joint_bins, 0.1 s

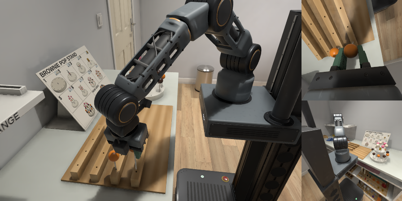R joints -50 49 76 -9 71 156, 407 374 147, -6 -29 -95, -98 20 0, 32. Torso joints 593. Base. Camera 295 760 539, 13 -85 -50, -99 -14 -1

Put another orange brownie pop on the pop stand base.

134 120 139 126 124 123 77 128 128 128 128
